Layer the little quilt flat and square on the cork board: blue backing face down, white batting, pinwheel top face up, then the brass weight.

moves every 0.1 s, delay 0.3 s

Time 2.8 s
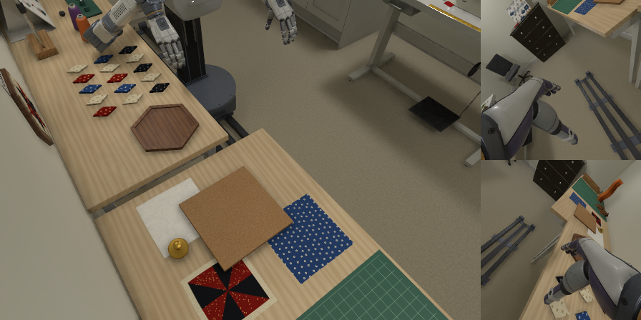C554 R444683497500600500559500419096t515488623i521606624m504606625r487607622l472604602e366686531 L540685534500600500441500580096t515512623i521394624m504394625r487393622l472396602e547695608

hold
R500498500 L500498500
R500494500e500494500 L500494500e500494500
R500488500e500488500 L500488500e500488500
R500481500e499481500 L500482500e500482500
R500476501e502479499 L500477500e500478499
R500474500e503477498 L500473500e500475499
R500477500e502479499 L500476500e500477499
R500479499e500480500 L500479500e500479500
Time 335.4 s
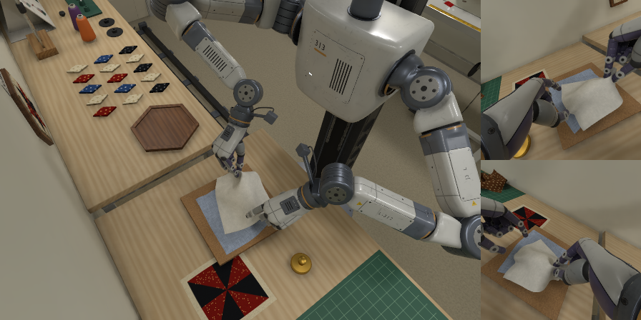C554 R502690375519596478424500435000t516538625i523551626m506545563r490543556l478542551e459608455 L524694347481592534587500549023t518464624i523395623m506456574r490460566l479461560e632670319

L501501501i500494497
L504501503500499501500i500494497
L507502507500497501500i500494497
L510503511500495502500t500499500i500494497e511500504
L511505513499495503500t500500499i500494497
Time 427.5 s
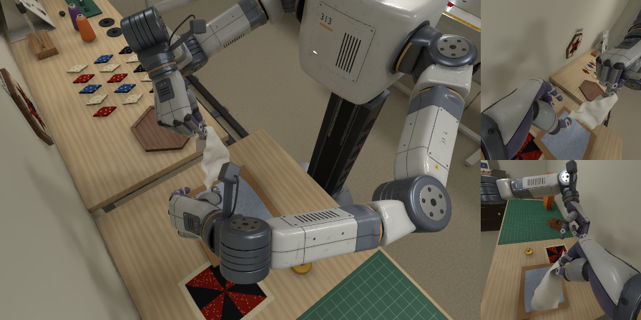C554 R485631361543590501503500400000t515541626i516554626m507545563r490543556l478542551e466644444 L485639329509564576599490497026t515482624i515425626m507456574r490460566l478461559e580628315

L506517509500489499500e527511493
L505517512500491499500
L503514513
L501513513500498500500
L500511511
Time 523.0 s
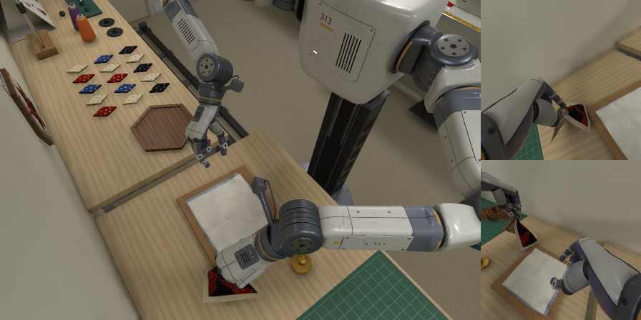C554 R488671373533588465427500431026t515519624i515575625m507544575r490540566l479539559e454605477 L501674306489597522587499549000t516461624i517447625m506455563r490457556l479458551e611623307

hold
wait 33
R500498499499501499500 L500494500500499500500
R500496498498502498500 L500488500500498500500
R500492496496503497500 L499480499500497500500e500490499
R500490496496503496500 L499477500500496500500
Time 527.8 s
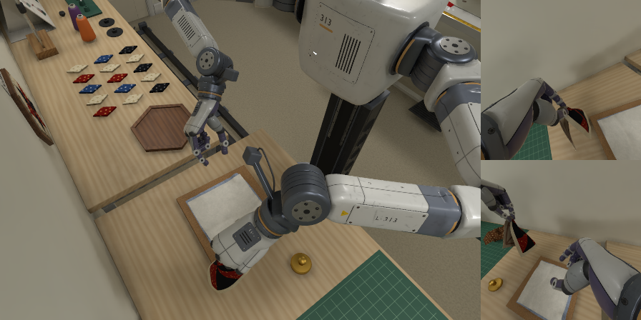C554 R489661367538577448420500440026t515519624i515575625m507544575r490540566l479539559e454609480 L499650306485597520579499562000t516461624i517446625m506456565r490458557l478458552e608612307

R502491494495504497500 L497474502500493500500r500500501e494485501
R503491494495504497500 L497474502500493500500
R502491494495504497500 L497473502500493500500
R502492493495504497500 L497474502500493500500
R502490493494504497500 L496472502500493500500
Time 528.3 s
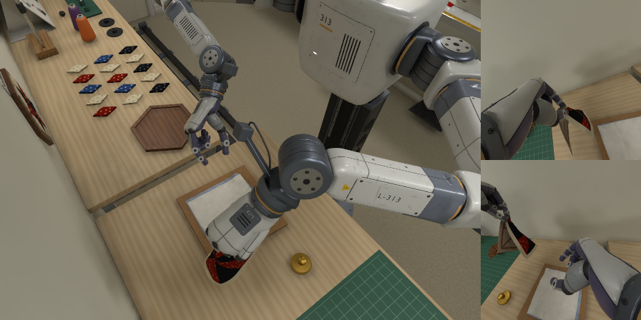C554 R490656363538569438415500447026t515519624i515575625m507544575r490540566l479539559e454611478 L497636307483597518571499571000t515461624i516446625m506456565r490458558l478458552e605606307

R502492494495504497500 L496474503500493499500
R502492494495504497500 L495475503500493499500
R502494494496504498500 L496478502500493500500
R502496495497503498500 L496482501500495500500
R501497496498502499500 L498488500500496500500e496490503
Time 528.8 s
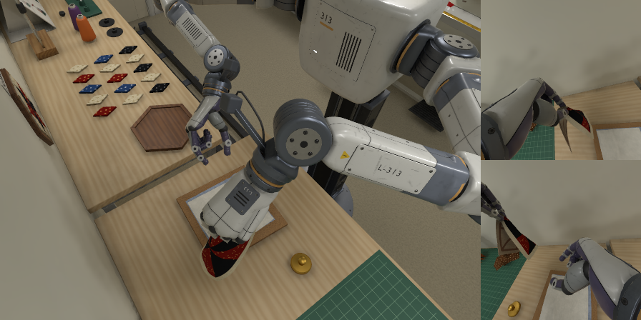C554 R491652360537562431412500452026t515519624i515575625m507544575r490540566l479539559e454614476 L496624307482597517562499578000t515461624i516446625m506456565r490458558l478458552e599600309

Re500498497
hold
hold
hold
hold
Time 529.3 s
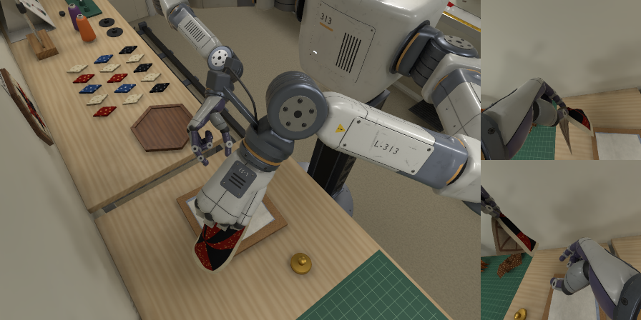C554 R491650358536559427410500456026t515519624i514575625m507544575r490540566l479539559e454614474 L494618308480597515557499582000t515461624i516446625m506456565r490458558l478458552e597596310

hold
L500500500
hold
hold
hold
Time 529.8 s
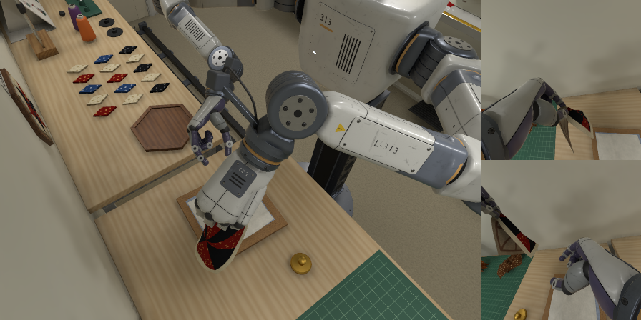C554 R491650358536559427410500456026t515519624i515575625m507544575r490540566l479539559e454614474 L494618308480597515557499582000t515461624i516446625m506456565r490458558l478458552e597596310

hold
hold
hold
hold
R499500500499500500500 L499500500500498500500
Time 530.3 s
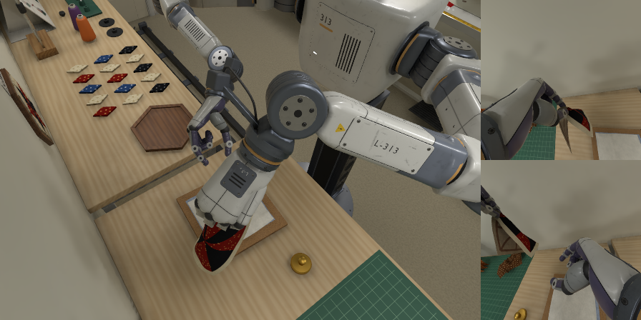C554 R491650358536559427410500456026t515519624i514575625m507544575r490540566l479539559e454614474 L494618308480597515557499582000t515461624i516446625m506456565r490458558l478458552e597596310

R497500499497499499500 L499499501500496500500
R495500499496499498500 L498498501500493500500
R493500498495499498500 L498498502500492500500
R492500498495499498500 L498498502500491500500
R492501497495498498500 L498498502500490500500
R493500497495498498500e502517509 L498498502500490500500
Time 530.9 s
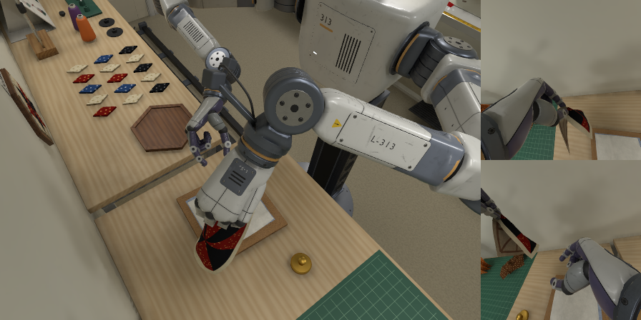C554 R489650358538554425411500455026t515519624i515575625m507544575r490540566l479539559e454617477 L494617308479597513549499587000t515461624i516446625m506456565r490458558l478458552e595595310

R493500496495498498500e504528509 L498498502499490500500
R492500496494499498500e506536509 L498498502500490500500
R492501496494499499500e508538508 L498498502500490500500
R493501496494499499500e509538507 L498498502500490500500
R492501495494499498500e511536506 L498498502500490500500
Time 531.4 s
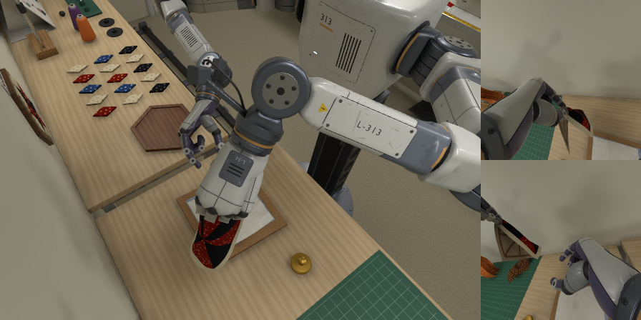C554 R486649356542547422412499452026t515519624i515575625m507544575r490540566l479539559e455626481 L493616309477597510535499594000t515461624i516446625m506456565r490458558l478458552e592593312

R492500495494500498500e511533505 L498499502500490499500
R492500495494500498500e512531504 L498498502500490500500
R493500496494500498500e512530502 L498499502500490500500
R492501496494500498500e513529502 L498498501500490500500
R492501495493500498500e513528500 L498498502500491499500
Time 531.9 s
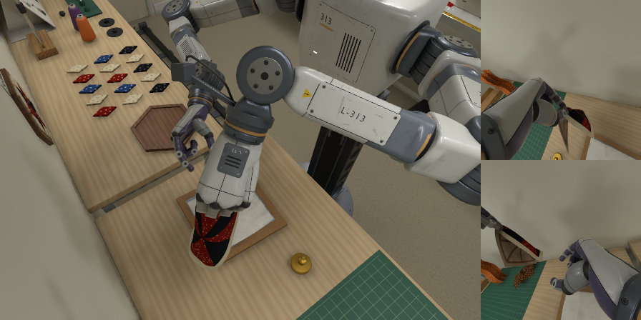C554 R482649353544538418413496451026t515519624i515575625m507544575r490540566l479539559e460643483 L492615310476597506519499598000t515461624i516446625m506456565r490458558l478458552e587591314

R492501494493500498500e514526499 L498498502500491499500
R493501493493500498500e514525497 L498499502500490500500
R492501493494501498500e515524496 L498499502500490500500
R492502493494501498500e515524495 L498499502500490500500
R492501492493501498500 L498499502500490500500
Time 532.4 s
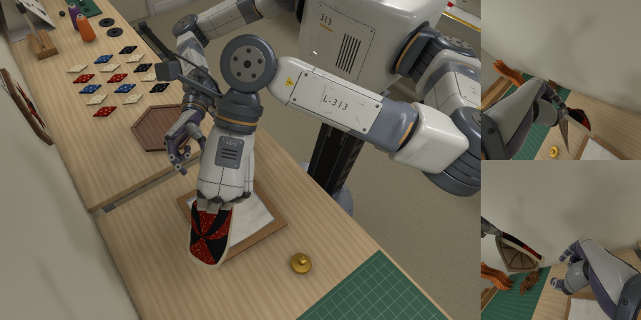C554 R479649351545527415413494452026t515519624i515575625m507544575r490540566l479539559e466656483 L491614310475597502502499600000t515461624i516446625m506456565r490458558l478458552e582589316

R492501492493501499500e516522492 L498499502499490500500e490493507
R492501491493501499500 L498499502499490500500
R492502490493501498500e517521490 L497498502500490500500e491488509
R492502489492501498500 L497499503501490500500
R493502489492501498500 L498498502500490500500e491488510
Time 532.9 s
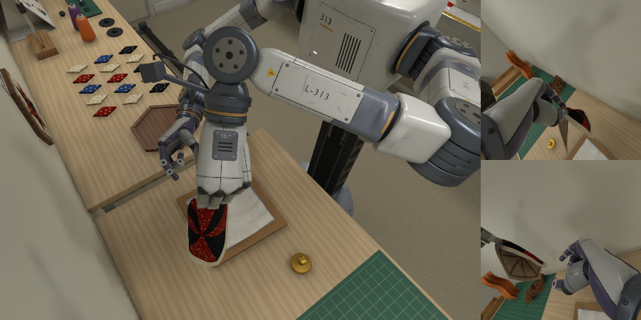C554 R474650346545516412412491454026t515519624i515575625m507544575r490540566l479539559e473666480 L490614311475597497484499599000t515461624i516446625m506456565r490458558l478458552e577586319

R493502490493501498500 L498498503500491500500
R493502489493502498500 L498498502500491500500e491489510
R492502489493502498500 L498499503500490500500
R493502489493502498500 L498499501500491500500e491490510
R494502490494502499500 L498499501500492500500
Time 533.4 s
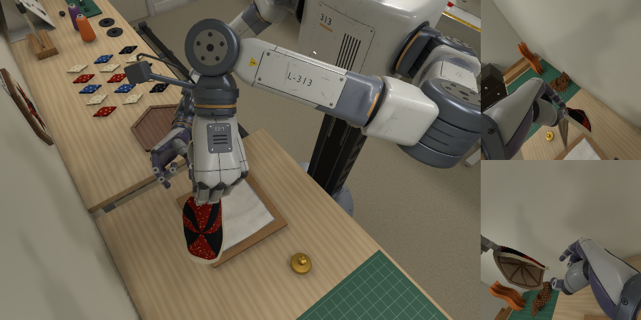C554 R471650341544504410411488456026t515519624i515575625m507544575r490540566l479539559e480674474 L488613312476597494469498595000t515461624i516446625m506456565r490458558l478458552e572582324

R496501492495501499500 L498499500500494500500e495491508
R497501494497501499500 L499500501500496500500
R498500497
hold
hold
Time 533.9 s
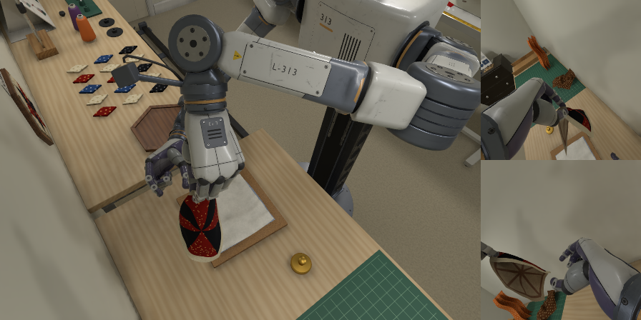C554 R468650337542495409410486459026t515519624i514575625m507544575r490540566l479539559e486678468 L488613313477597491458499591000t515461624i516446625m506456565r490458558l478458552e569578328

hold
hold
R500500500499500500500
hold
hold
hold
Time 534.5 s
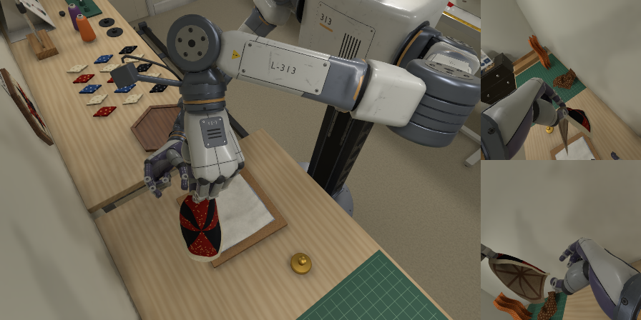C554 R468650337541495409410487460026t515519624i515575625m507544575r490540566l479539559e486679468 L488613313477597491457499590000t515461624i516446625m506456565r490458558l478458552e569578328

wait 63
R502500496e505502495
R504499492
R507499487e510505485 L500500500
R508498484
R509498482e514506479
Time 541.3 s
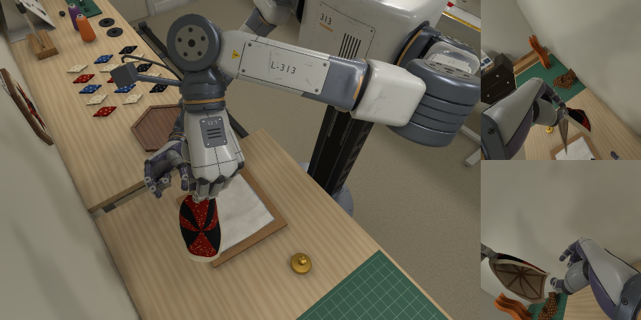C554 R469650335541494409410486460026t515519624i514575625m507544575r490540566l479539559e488679466 L488613313477597491457499590000t515461624i516446625m506456565r490458558l478458552e569578328

R509498482
R509500483e514505481
R508499485
R506500488
R504500492e508502490
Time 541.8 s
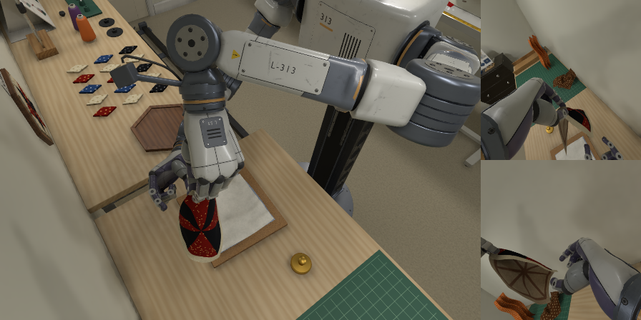C554 R473649326542494409410486460026t515519624i515575625m507544575r490540566l479539559e493681456 L488613313477597491457499590000t515461624i516446625m506456565r490458558l478458552e569578328

R502500496
hold
hold
hold
hold
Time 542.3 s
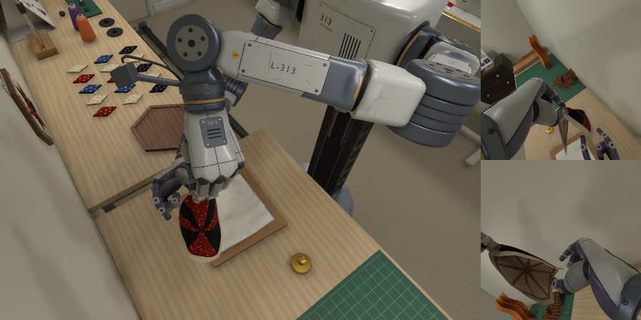C554 R475649323541494409410486460026t515519624i514575625m507544575r490540566l479539559e496682452 L488613313477597491457499590000t515461624i516446625m506456565r490458558l478458552e569578328

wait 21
Rt500505500i500496500
hold
Rt500505500i500496500
Rt500504500i500496500
Rt500504500
Rt500504500i500496500
Rt500504500i500496500
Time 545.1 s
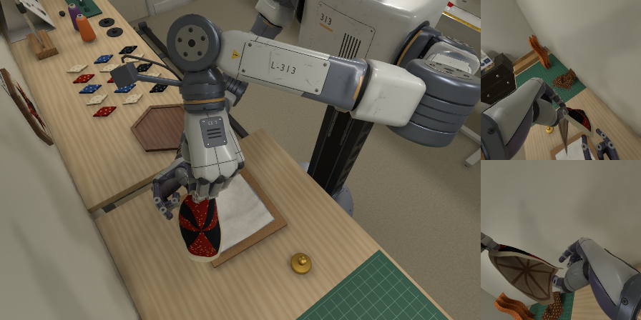C554 R475649323541494409410486460017t515525624i515569625m507544575r490540566l479539559e496682452 L488613313477597491457499590000t515461624i516446625m506456565r490458558l478458552e569578328

Rt500504500
Rt500504500i500496500
Rt500504500i500496500
Rt500504500i500496500
Rt500504500i500496500
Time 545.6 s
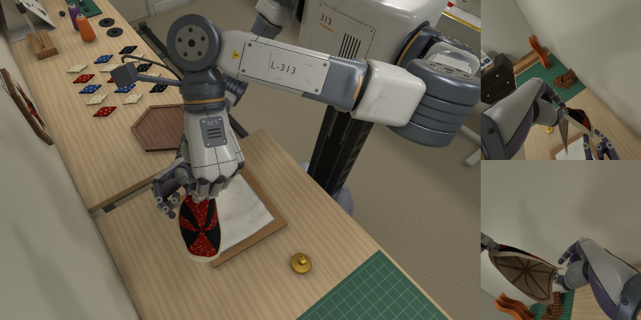C554 R475649323541494409410486460009t515531624i515565625m507544575r490540566l479539559e496682452 L488613313477597491457499590000t515461624i516446625m506456565r490458558l478458552e569578328

Rt500504500i501496500
Rt500504500i501496500
Rt500504500i501496500
Rt500504500i500496500
Rt500504500i500496500
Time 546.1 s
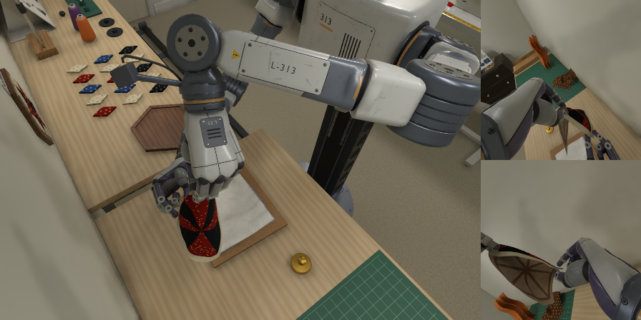C554 R475649323541494409410486460000t515537624i516558625m507544575r490540566l479539559e496682452 L488613313477597491457499590000t515461624i516446625m506456565r490458558l478458552e569578328

Rt500504500i500496500
Rt500505500i501495500
Rt500506499i501494499
Rt500507499i501493498
Rt500506498i501494498
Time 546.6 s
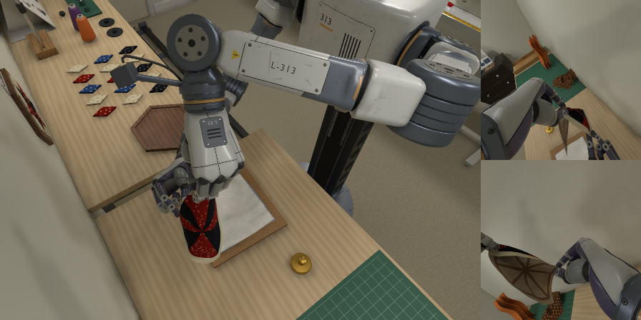C554 R475649323541494409410486460000t515540625i516555626m507544575r490540566l479539559e496682452 L488613313477597491457499590000t515461624i516446625m506456565r490458558l478458552e569578328

Rt501511496i502488496m500500498r500500498l500500499
Rt501516494i503483494m500500497r500500497l500500497
Rt501517493i503482493m500500497r500500497l501500497
Rt501518493m500500497r500500497
Rm500500497r500500497l501501498
Rm500500497r500500497l500500498
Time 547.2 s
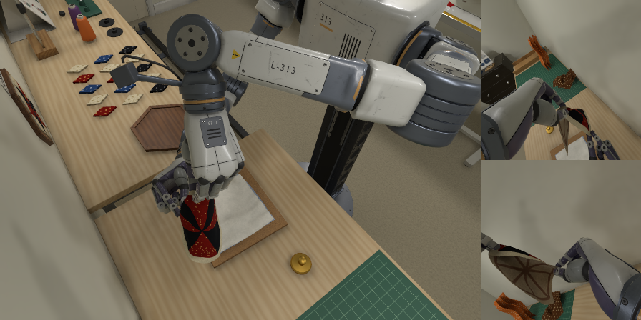C554 R475649323541494409410486460000t515540625i518552626m507544572r490540563l479539557e496682452 L488613313477597491457499590000t515461624i516446625m506456565r490458558l478458552e569578328

Rm500500497r500500497l500500498
Rm500500497r500501497l500500498
Rm500500497l500501498
Rm500500497r500501498l500501498
Rm500500497
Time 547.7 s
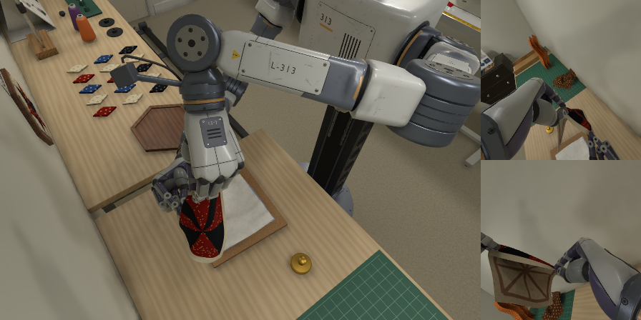C554 R475649323541494409410486460000t512543624i519549625m507544567r490540559l479539554e496682452 L488613313477597491457499590000t515461624i516446625m506456565r490458558l478458552e569578328

Rm500501498r500501499l500501499
hold
Rr499501499l500501499
Rr499501499
hold
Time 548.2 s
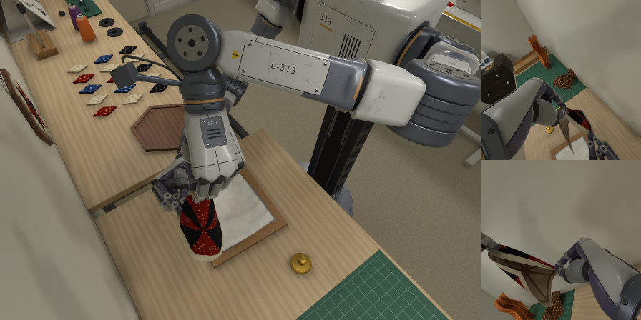C554 R475649323541494409410486460000t512543624i519549625m507545563r490541557l479541552e497682452 L488613313477597491457499590000t515461624i516446625m506456565r490458558l478458552e569578328

Rr500501500
hold
hold
hold
hold
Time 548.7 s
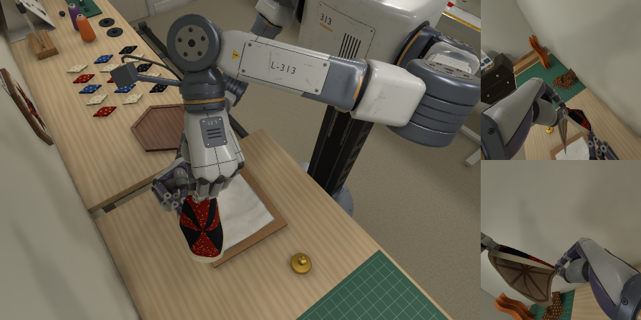C554 R475649323541494409410486460000t512543624i519549625m507545563r490543556l478542551e496682452 L488613313477597491457499590000t515461624i516446625m506456565r490458558l478458552e569578328

hold
hold
hold
hold
hold
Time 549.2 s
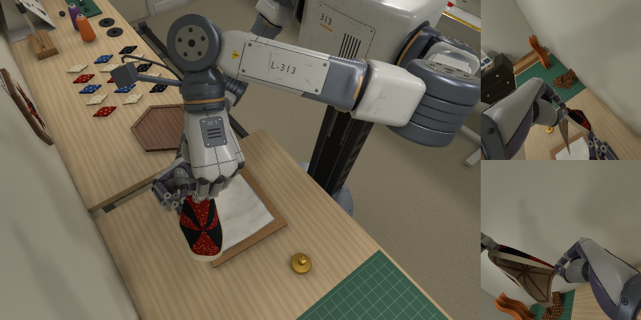C554 R475649323541494409410486460000t512543624i519549625m507545563r490543556l478542551e496682452 L488613313477597491457499590000t515461624i516446625m506456565r490458558l478458552e569578328

hold
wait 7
Rt505513495i500489495
Rt504512496i499490496
Rt505510497i500491497
Rt505509497i501491497
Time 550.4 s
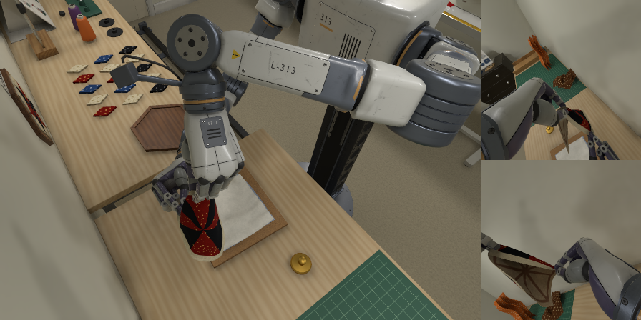C554 R475649323541494409410486460000t512543624i519549625m507545563r490543556l478542551e496682452 L488613313477597491457499590000t515461624i516446625m506456565r490458558l478458552e569578328

hold
Rt505511498
hold
Ri501492497
Rl500500501
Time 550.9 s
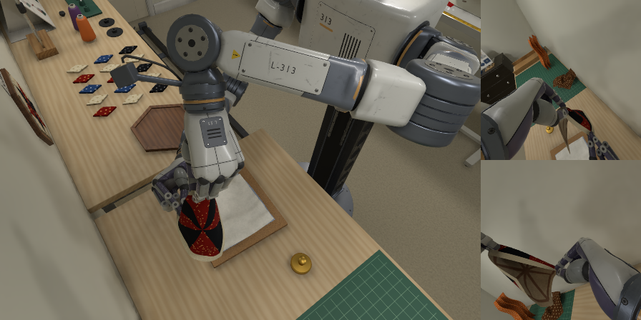C554 R475649323541494409410486460000t510542624i517549625m507545563r490543556l478542551e497682452 L488613313477597491457499590000t515461624i516446625m506456565r490458558l478458552e569578328

Rt507512497i502490496m500500501
hold
Rt506513497r500500501
hold
hold
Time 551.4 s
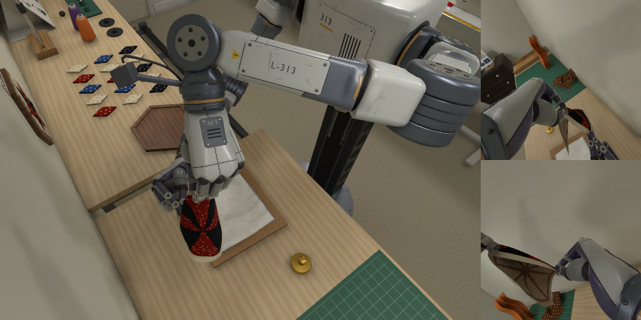C554 R475649323541494409410486460000t509542625i518548624m507545563r490543556l478542551e497682452 L488613313477597491457499590000t515461624i516446625m506456565r490458558l478458552e569578328

hold
hold
hold
hold
hold
hold
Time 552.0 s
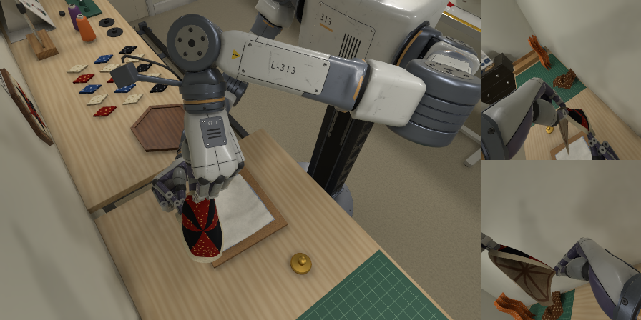C554 R475649323541494409410486460000t509541625i518546624m507546564r490543557l478542552e497682452 L488613313477597491457499590000t515461624i516446625m506456565r490458558l478458552e569578328

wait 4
Rt506513497i500495498m500499501
Rt506506498i499501500m500498503r500500502l501499502
Rt506494500i498513502m500500504r500496504l500499503
Rt506486499i497520502m500499505r500499504l500499504
Rt506485499i497523501m500500506r500499506l500499503
Ri499512500m500500504
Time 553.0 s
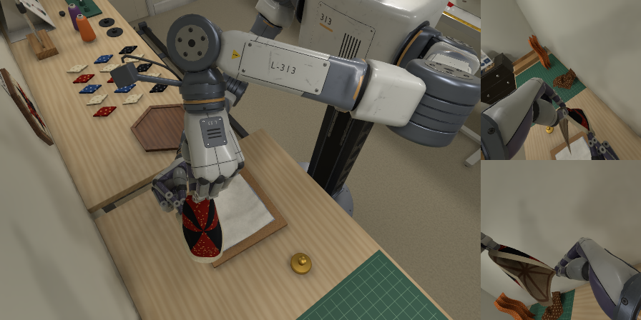C554 R475649323541494409410486460000t511538625i517552625m507545567r490540560l478541554e497682452 L488613313477597491457499590000t515461624i516446625m506456565r490458558l478458552e569578328

Rt501496500i500503500r500499503l500500502
Rt500499500m499500502r500500502
Rr500500501l500500502
Rt500501500l501499502
Rm500499501
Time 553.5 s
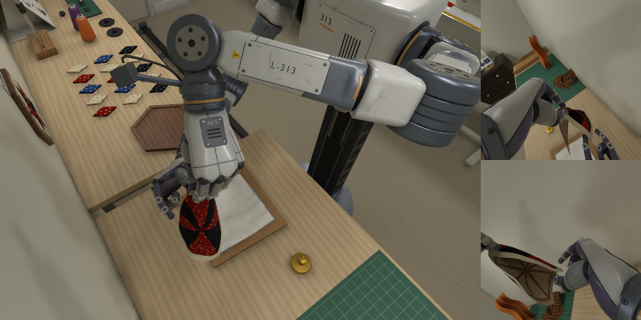C554 R475649323541494409410486460015t515526624i515568626m506544573r490540566l478540558e497682452 L488613313477597491457499590000t515461624i516446625m506456565r490458558l478458552e569578328

hold
hold
hold
hold
hold
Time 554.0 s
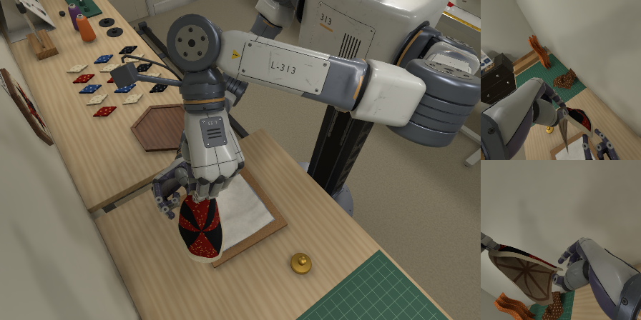C554 R475649323541494409410486460013t515527624i515567626m506543574r490540566l479539560e496682452 L488613313477597491457499590000t515461624i516446625m506456565r490458558l478458552e569578328

hold
hold
hold
hold
hold
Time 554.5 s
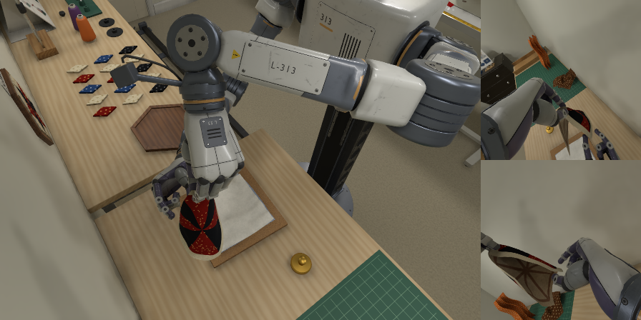C554 R475649323541494409410486460013t515527624i515567626m506543574r490540566l479539560e496682452 L488613313477597491457499590000t515461624i516446625m506456565r490458558l478458552e569578328

hold
hold
hold
hold
hold
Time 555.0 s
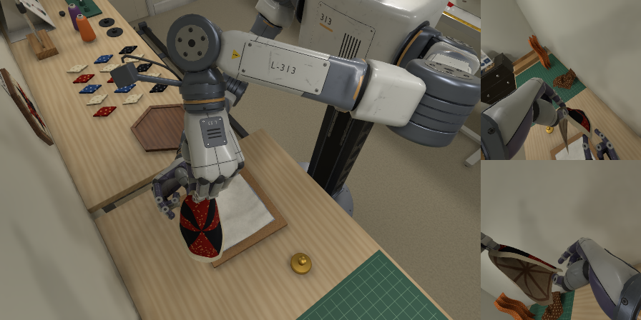C554 R475649323541494409410486460013t515527624i515567626m506543574r490540566l479539560e496682452 L488613313477597491457499590000t515461624i516446625m506456565r490458558l478458552e569578328

hold
hold
hold
hold
hold
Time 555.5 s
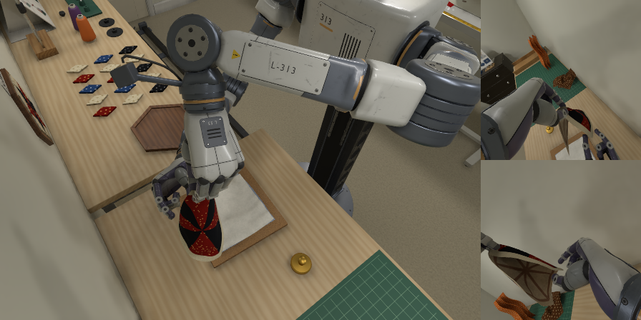C554 R475649323541494409410486460013t515527624i515567626m506543574r490540566l479539560e496682452 L488613313477597491457499590000t515461624i516446625m506456565r490458558l478458552e569578328

hold
hold
hold
hold
hold
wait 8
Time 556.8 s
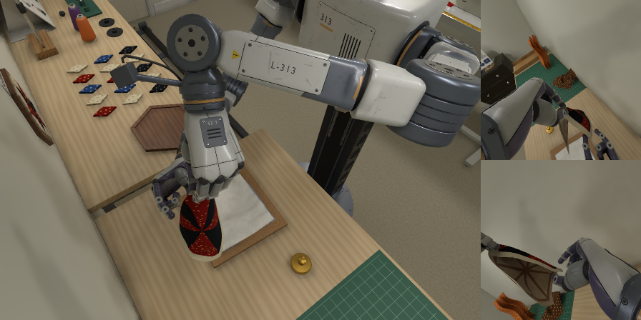C554 R475649323541494409410486460013t515527624i515567626m506543574r490540566l479539560e496682452 L488613313477597491457499590000t515461624i516446625m506456565r490458558l478458552e569578328

hold
hold
hold
hold
hold
hold
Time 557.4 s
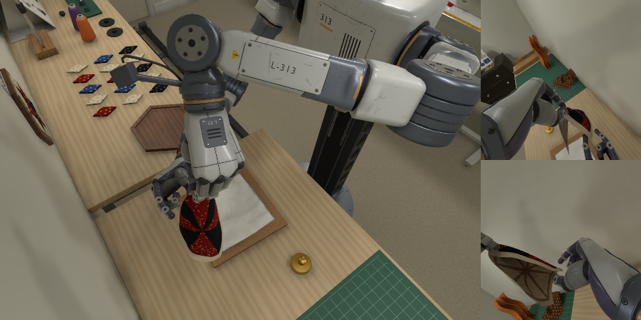C554 R475649323541494409410486460013t515527624i515567626m506543574r490540566l479539560e496682452 L488613313477597491457499590000t515461624i516446625m506456565r490458558l478458552e569578328

hold
hold
hold
hold
hold
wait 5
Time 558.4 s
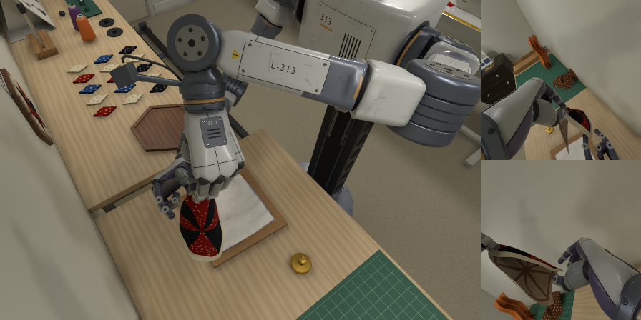C554 R475649323541494409410486460013t515527624i515567626m506543574r490540566l479539560e496682452 L488613313477597491457499590000t515461624i516446625m506456565r490458558l478458552e569578328

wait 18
R501500498t500505500i500494500
R502499497
R502499497t500505500i501493500
Rt500504500i501493500
Rt500504500i501493500
Rt500504500i501493500
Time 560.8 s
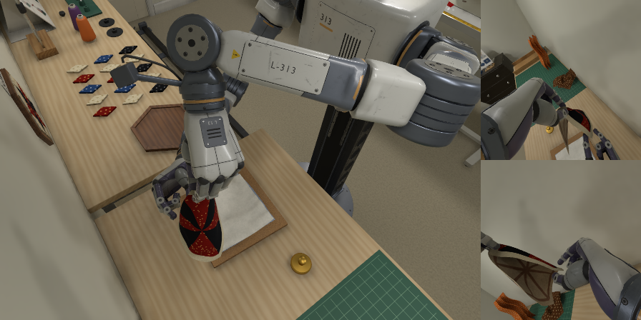C554 R475649323541494409410486460007t515531624i515562626m506543574r490540566l479539560e497682451 L488613313477597491457499590000t515461624i516446625m506456565r490458558l478458552e569578328

Rt499504500i500494499
Rt500505500i501493498
Rt500505500i501494498
Rt500506500i501496499
Rt500507499
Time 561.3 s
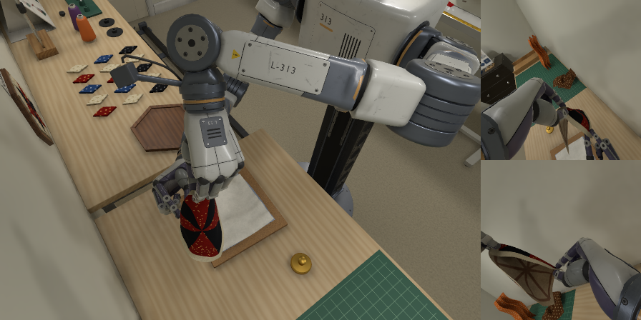C554 R475649323541494409410486460000t515537625i517552626m506543574r490540566l479539560e497682451 L488613313477597491457499590000t515461624i516446625m506456565r490458558l478458552e569578328

Rt500508499
Rt500506498i500496499
Rt501508497i501493498m500500498r500500498l500500498
Rm500500497r500500497
Rm500500497r500500497l500500497
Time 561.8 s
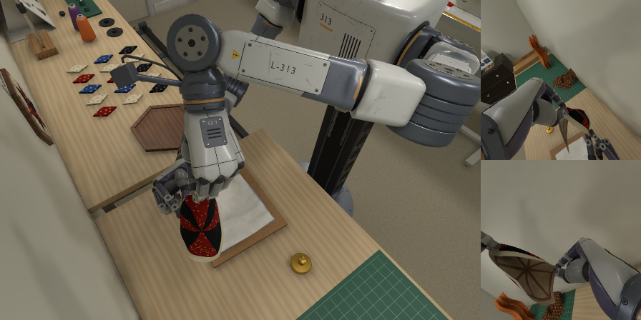C554 R475649322541494409410486460000t515540626i517553626m506543574r490540566l479539560e497682451 L488613313477597491457499590000t515461624i516446625m506456565r490458558l478458552e569578328

Rm500500497r500500497
Rm500500497r500501498l500501498
Rr500501498
hold
hold
hold
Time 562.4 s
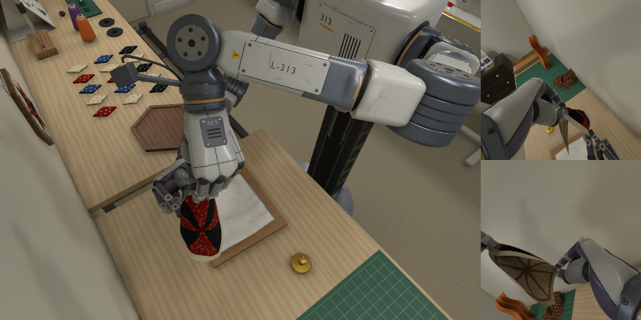C554 R475649322541494409410486460000t515539625i517552626m506543569r490541561l478540555e497682451 L488613313477597491457499590000t515461624i516446625m506456565r490458558l478458552e569578328

hold
hold
hold
hold
hold
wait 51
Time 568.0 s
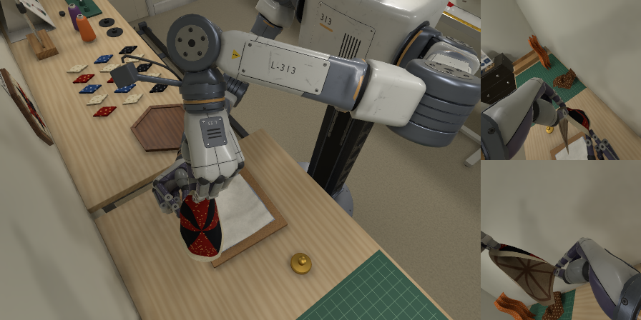C554 R475649322541494409410486460000t515539625i517552626m506543569r490541561l478540555e497682451 L488613313477597491457499590000t515461624i516446625m506456565r490458558l478458552e569578328

hold
hold
hold
hold
hold
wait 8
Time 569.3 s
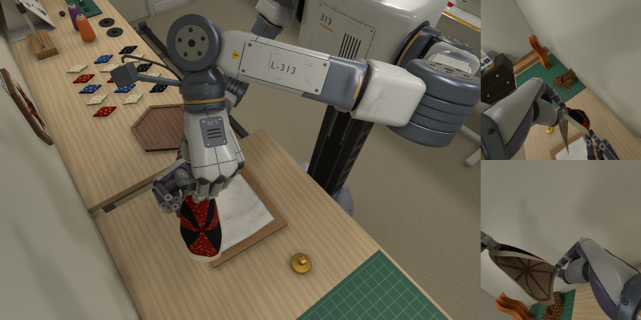C554 R475649322541494409410486460000t515539625i517552626m506543569r490541561l478540555e497682451 L488613313477597491457499590000t515461624i516446625m506456565r490458558l478458552e569578328

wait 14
R499499501502500501500e501500500 L501501499500501500500e503496500
R498498503504500502500 L502502499500503501500
R498497505506500503500 L503503498500505502500e511494495
R498496506508500504500 L503505498501506503500
R497494507509499505500 L503506497501507503500e516497492
